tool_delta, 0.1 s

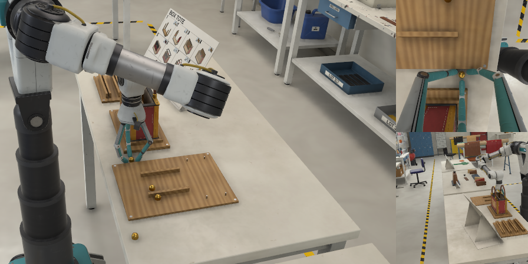R -147 904 1274, 0 100 0, -98 0 20, 27, tips 0 -20 199, 17 10 199, -17 10 200. Base. Camera 909, 4 53 85, 100 -8 0

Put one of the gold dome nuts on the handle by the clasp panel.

R499500502500500500499t500500500i500500500m500500500 B500500500
